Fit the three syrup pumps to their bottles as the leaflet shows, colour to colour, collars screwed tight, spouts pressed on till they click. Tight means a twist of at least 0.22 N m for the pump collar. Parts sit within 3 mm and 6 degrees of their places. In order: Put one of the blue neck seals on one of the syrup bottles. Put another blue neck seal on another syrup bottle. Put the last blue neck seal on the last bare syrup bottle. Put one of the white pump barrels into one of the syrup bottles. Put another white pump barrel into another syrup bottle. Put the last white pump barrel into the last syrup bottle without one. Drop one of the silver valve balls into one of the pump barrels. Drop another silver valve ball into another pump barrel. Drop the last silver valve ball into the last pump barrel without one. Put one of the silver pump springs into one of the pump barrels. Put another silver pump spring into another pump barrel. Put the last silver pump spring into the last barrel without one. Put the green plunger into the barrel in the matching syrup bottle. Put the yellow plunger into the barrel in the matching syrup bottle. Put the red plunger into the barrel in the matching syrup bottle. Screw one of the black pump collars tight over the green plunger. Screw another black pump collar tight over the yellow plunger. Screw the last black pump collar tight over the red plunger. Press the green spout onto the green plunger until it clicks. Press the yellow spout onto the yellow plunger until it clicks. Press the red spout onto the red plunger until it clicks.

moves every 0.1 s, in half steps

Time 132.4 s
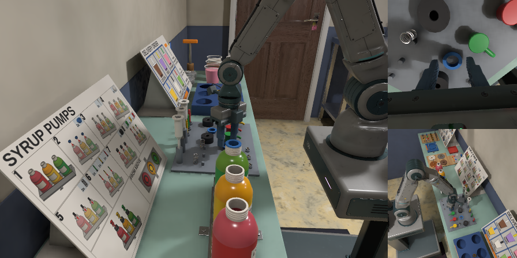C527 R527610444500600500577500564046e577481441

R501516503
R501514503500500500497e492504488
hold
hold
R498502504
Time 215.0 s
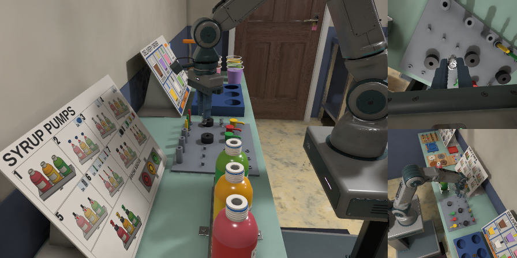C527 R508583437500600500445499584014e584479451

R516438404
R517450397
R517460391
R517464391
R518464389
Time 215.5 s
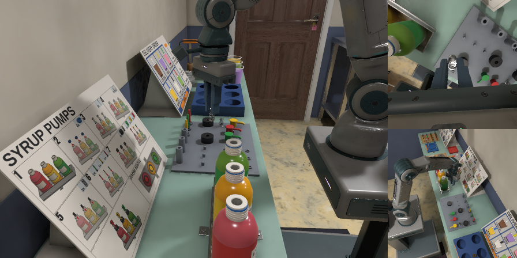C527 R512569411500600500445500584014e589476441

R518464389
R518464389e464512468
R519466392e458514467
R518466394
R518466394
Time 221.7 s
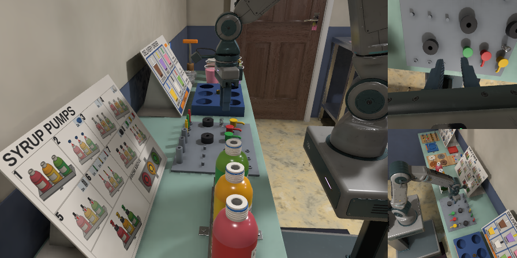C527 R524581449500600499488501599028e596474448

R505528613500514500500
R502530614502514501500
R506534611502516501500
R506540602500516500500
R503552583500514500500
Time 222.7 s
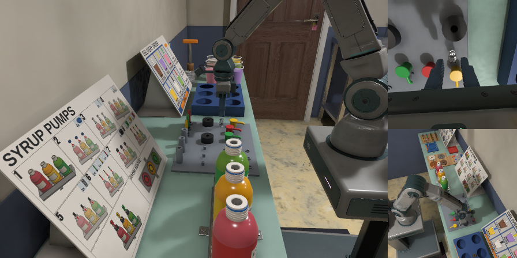C527 R525603484500600500509500600028e584483467

hold
hold
hold
hold
R501510503
R502520501
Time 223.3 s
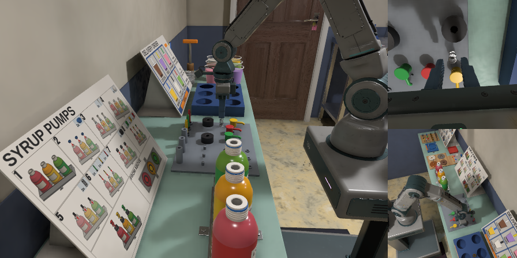C527 R526604484500600500510500600028e583484467

R502524501
R499522502500500500497
R499518502
R499516502500500500497
R501512503
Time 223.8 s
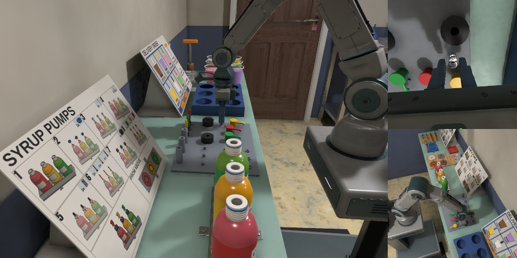C527 R526608484500600500510500600022e581486469

R501506503500500500497
hold
R499502502500500500497
hold
R499502502500500500497
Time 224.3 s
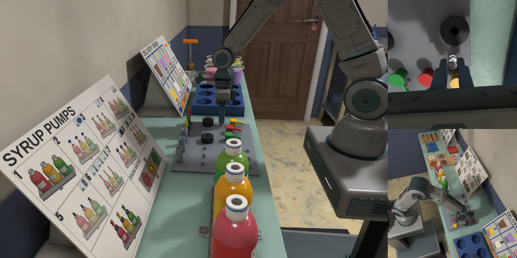C527 R526609484500600500510500600015e580486469

hold
hold
hold
R498484504500498500497
R499464502
R499436497500500500500
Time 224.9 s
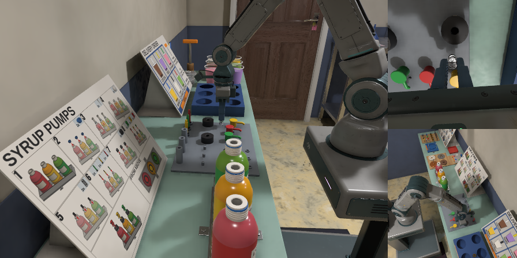C527 R525605484500600500509500600015e582484467

R500416491
R499402473
R497402454
R495416429
R495432412
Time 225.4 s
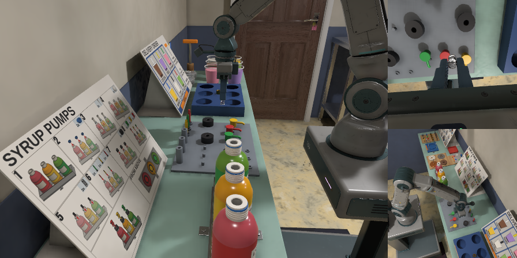C527 R525582474500600500509500600015e594476455

R494452398
R493466391
R493476387
R496478386
R496478386
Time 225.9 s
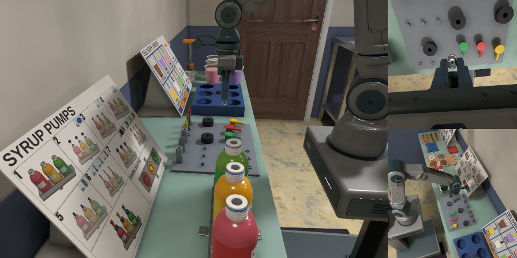C527 R523572446500600501510499600015e601472443

R495480387
R493480387
R494480385
R494480385
R495480387e466508487
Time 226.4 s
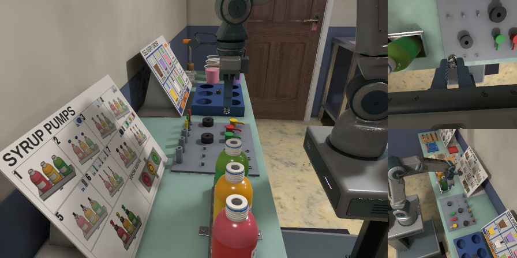C527 R522567416500600501510499600015e601472437

R495480387
R494480389
R495480387
R496480386498500499500
R495480387
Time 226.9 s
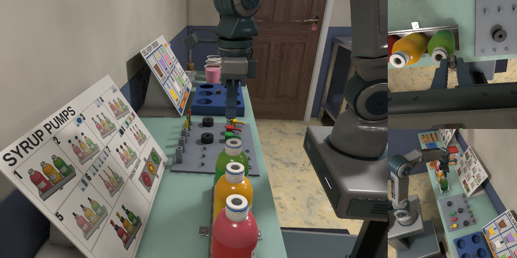C527 R520561387500600501510499600015e593474434

R495480387
R494480389
R495480387
R495480387
R494482389
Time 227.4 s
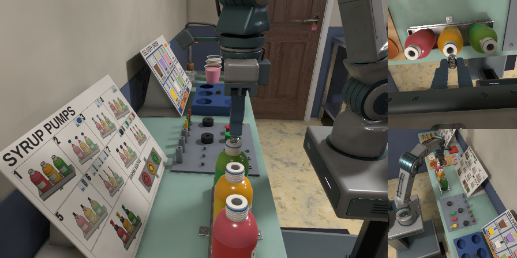C527 R519555357500600501510499600015e580480424

R495490396
R496502408e435560417
R498528433
R497550459
R499554482
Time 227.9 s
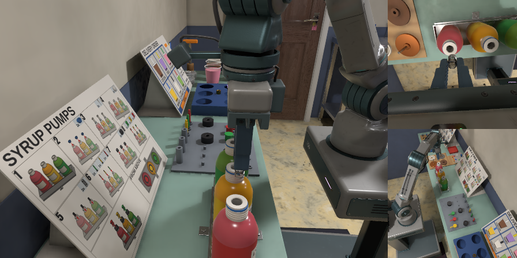C527 R517558336500600501510499600015e569489412

R500544496
R501526503
hold
hold
hold
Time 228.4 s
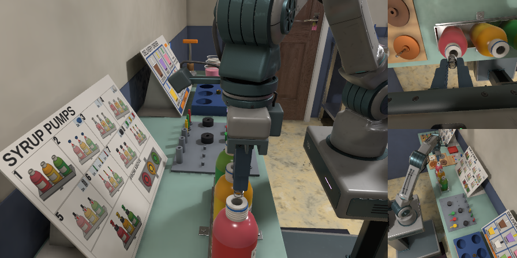C527 R518564334500600500509500600015e568490411

hold
R500502504498500499493
R499504506498500499493
R498508508500500500493
R499510506
R500512504
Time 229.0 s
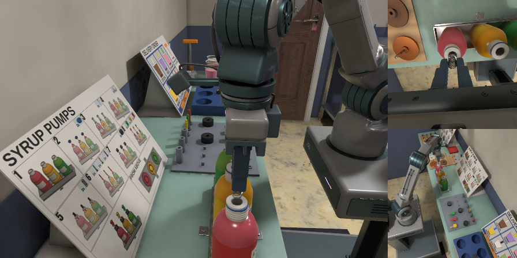C527 R517565335500600500510500600014e567490411

R500512504
R500512504
R500512504
R500512504
R500512504
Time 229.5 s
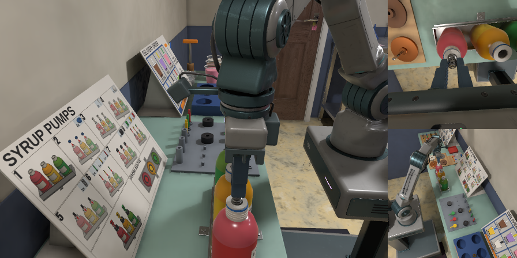C527 R517568335500600500510500600014e567491411

R500510504
R500510504
R500512504
R501512503
R503512503
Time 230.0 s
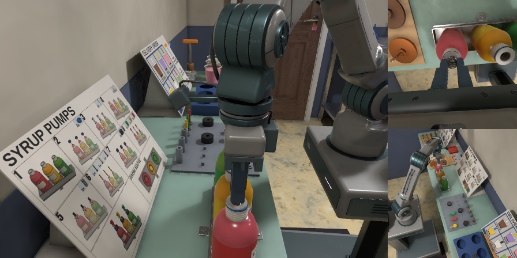C527 R517571335500600500510500600014e566491411

R502512505
R500510504
R498506504
hold
hold
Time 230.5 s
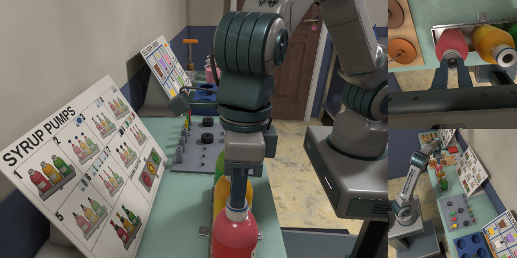C527 R517573335500600500510500600014e566491411

R501502503500500500514
R501502503500500500510
hold
hold
R500498504
R500484504
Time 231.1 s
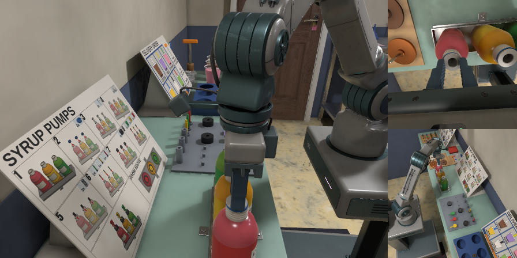C527 R517573335500600500510500600024e566491411

R500468509
R499460522
R495462540
R489478566
R486498588
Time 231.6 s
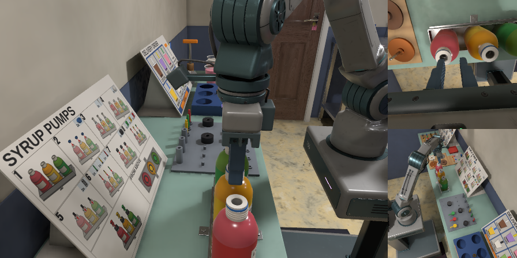C527 R516565342500600500510500600024e570487416

R484512605
R483514613e498494537
R481514617
R481516617
R482518615
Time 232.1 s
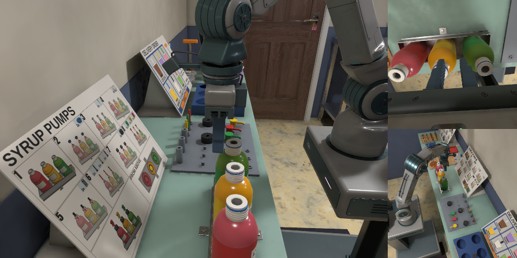C527 R512568369500600500510500600024e575482430

R482516615
R481516617
R481516617
R483516618
R484516616
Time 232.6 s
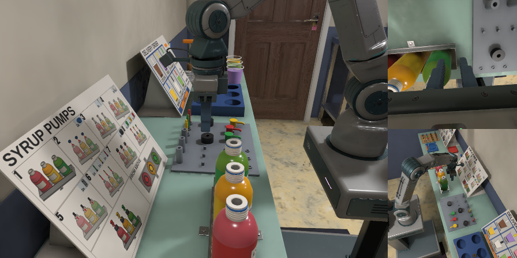C527 R507572398500600500510500600024e580479439

R482516615
R482518615
R481518617e488510530
R483518618500500500500
R481518617
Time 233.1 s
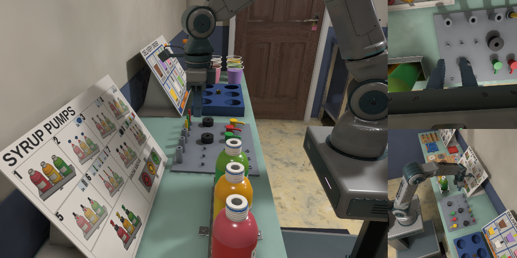C527 R503576427500600500510500600024e581480449

R483518613
R483518613
R482516615
R481518617
R482520615
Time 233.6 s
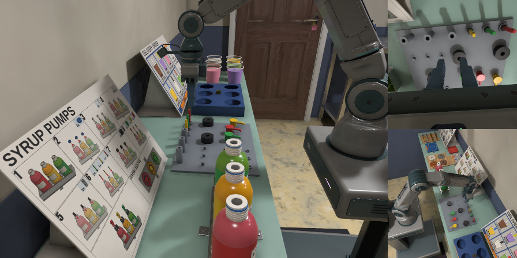C527 R498580456500600500510500600024e578484460

R483526607
R485534594e479522532
R489552572
R493566548
R496562522
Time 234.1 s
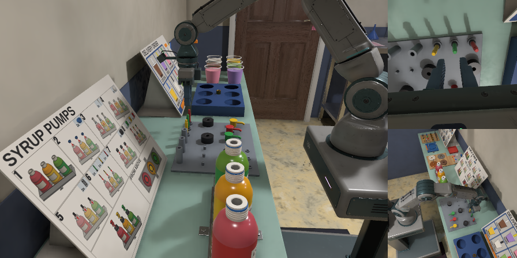C527 R495590476501600500510500600024e572492471

R498546508
R501524503
R500510500
R499502502
hold
R499504502
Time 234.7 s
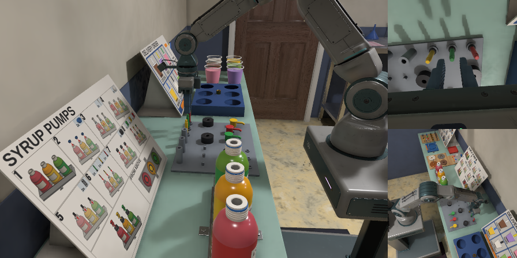C527 R495596477500600500510500600024e570494473

R499510502
R499518502
R499522502
R499522502
R499520502
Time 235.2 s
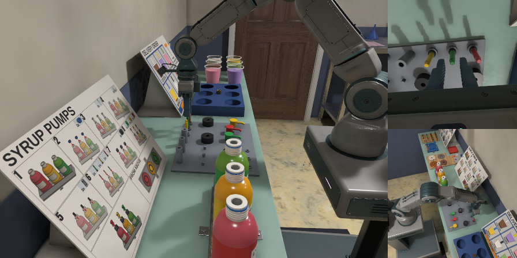C527 R494599477500600500510500600024e568495473

R499520502
R499520502
R499520502500500500489
R501520503
R501518503
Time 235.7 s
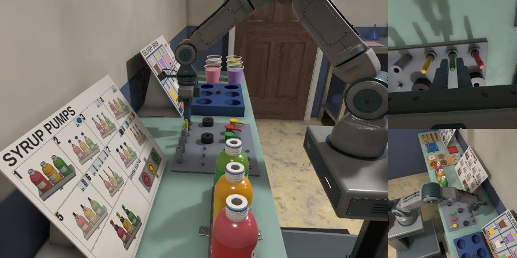C527 R494604477500600500510500600013e567497474

hold
hold
R499502502
R499502502500500500487
hold
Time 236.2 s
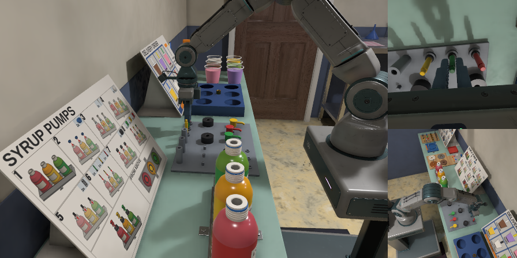C527 R494605477500600500510500600009e566498474

hold
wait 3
R499486502
R499464502
R501434498
R504416491
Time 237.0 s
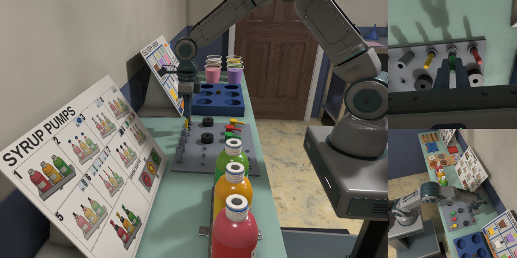C527 R494598477500600500510500600009e569495472

R507402475
R513400458
R520410434
R524426419e541458440
R528444407
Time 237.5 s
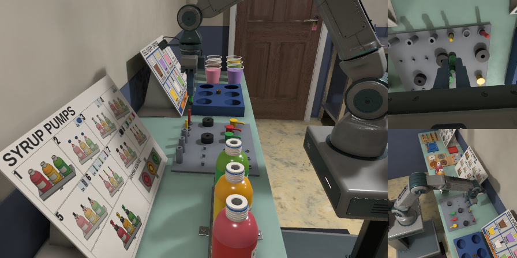C527 R498574464500600501510499600009e580484462

R531456400
R532464393
R533468392498500499500
R532470393
R532468393
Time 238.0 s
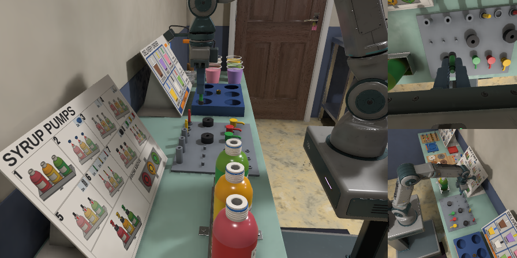C527 R506565436500600500510500600009e589477449

R533468392
R534468392
R534470394
R534468394
R534468394
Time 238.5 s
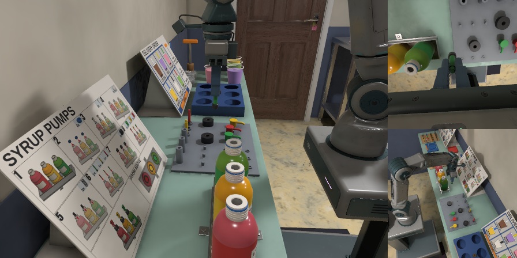C527 R514557411500600500510500600009e595473439

R533470396
R530480402
R526494415
R520522439
R513544462e449516492
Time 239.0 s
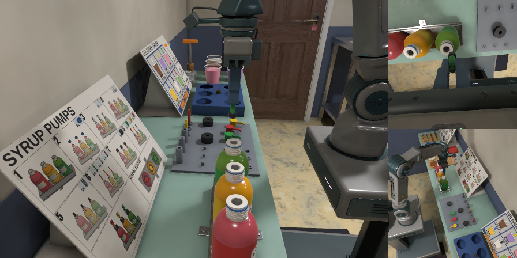C527 R521553385500600501510499600009e595473434

R508552484
R503544497
R504526502
hold
R500502504
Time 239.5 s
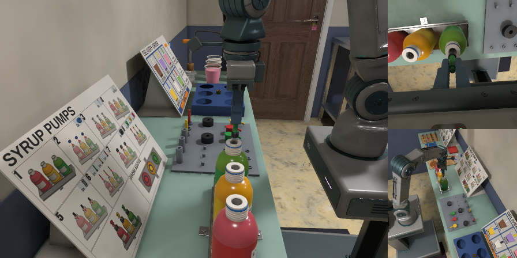C527 R522561382500600500510500600009e591475435

hold
R500502504
R500506504
R501510507
R501512507
R501512507
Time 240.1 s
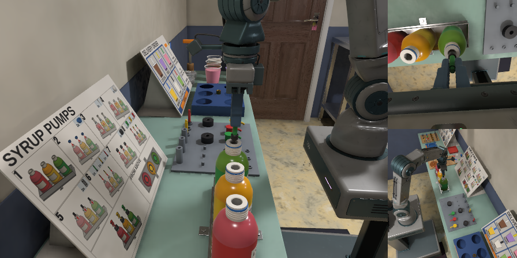C527 R522563382500600500510500600009e591475435

R500512504
R500512504
R501510503
R501512503
R500512504
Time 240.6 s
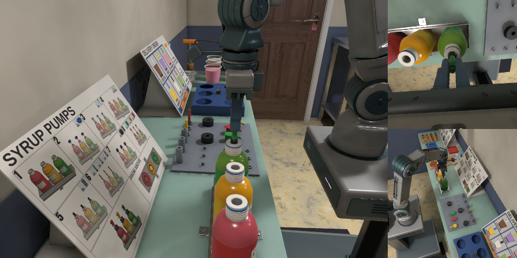C527 R522566382500600500510500600009e590475435

R502512505
R502512505
R501512503
hold
hold
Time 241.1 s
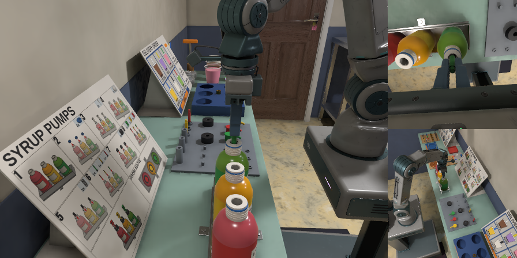C527 R522568382500600500510500600009e588476435

R502500505
hold
hold
hold
R500502504500500500515
hold
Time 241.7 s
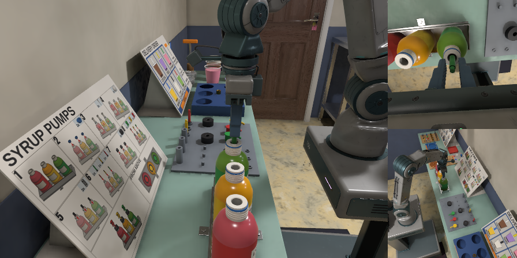C527 R522568382500600500510500600024e589476435

hold
hold
R501492503
R501476503
R501456507
R499442513
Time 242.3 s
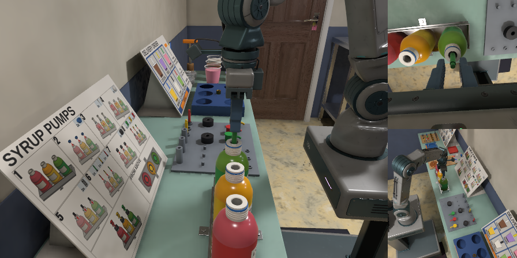C527 R522564382500600500510500600024e591475435

R495448526
R488472545
R478498567
R470520588
R466534601
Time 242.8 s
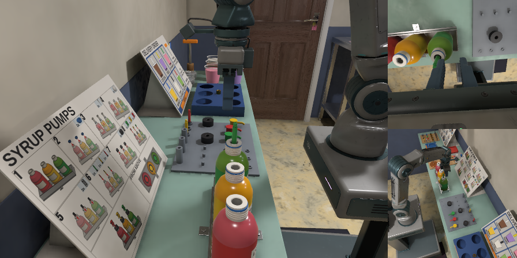C527 R518558394500600500510500600024e594474437

R466540608
R465538609
R465538609
R465538609
R465540609e460520534
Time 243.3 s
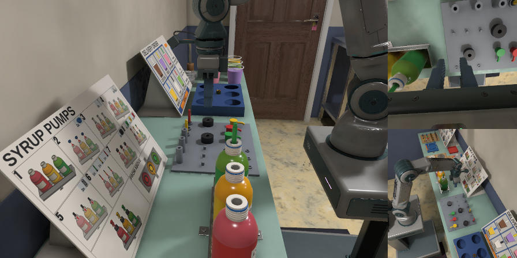C527 R509567421500600500510500600024e589476445

R464538607
R463538608
R464538607
R466540608
R465542605
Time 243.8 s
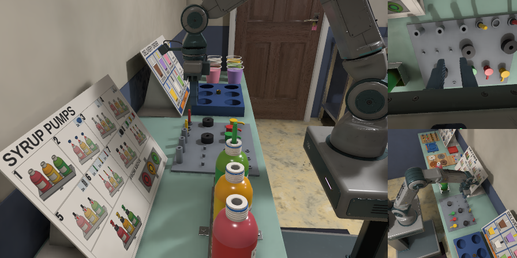C527 R500576448500600500510500600024e580482457

R466548601
R472560584
R481572560
R489572533
R496558514
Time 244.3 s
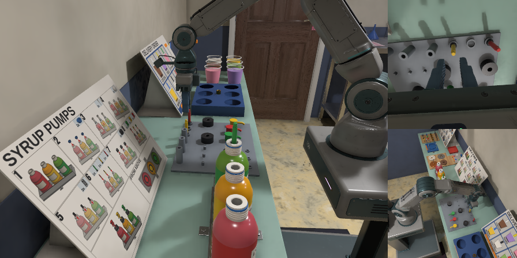C527 R494590465501600500510500600024e570491467

R500536504e485508493
R501518503e492500490
R501506503
hold
hold
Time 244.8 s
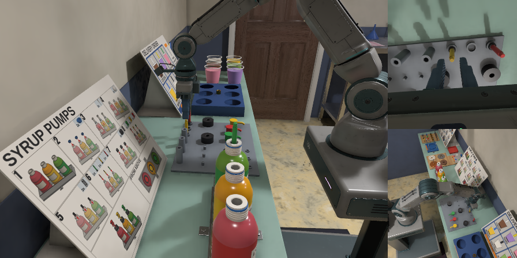C527 R494596466500600500510500600024e569493469

hold
R499510502
R497518501
R499522502
R499522502
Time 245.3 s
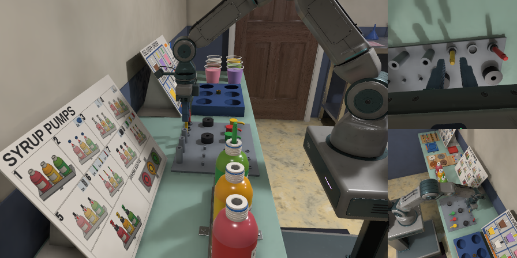C527 R493599466500600500510500600024e568494469

R501520503
R499520502
R499520502
R501520503500500500489
R501520503
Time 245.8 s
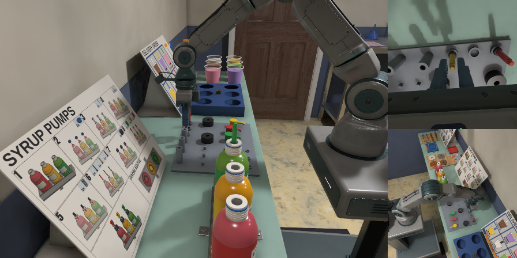C527 R493604466500600500510500600013e566496470

R501516503
R499512502
hold
R499502502
R499500502500500500487
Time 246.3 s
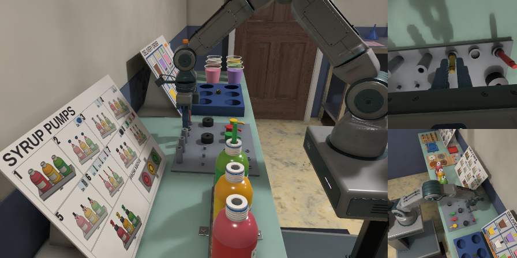C527 R493605466500600500510500600013e565497470

hold
hold
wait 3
R501486503
R499466502
R501436498
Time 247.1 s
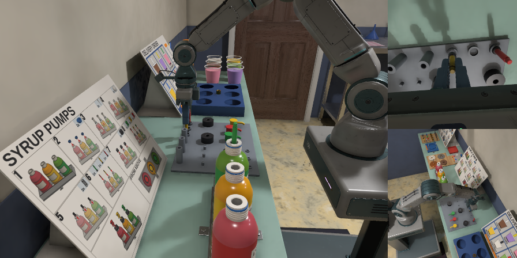C527 R493602466500600500510500600009e566495470

R502416490
R508402473
R512402455
R515412434
R520426419
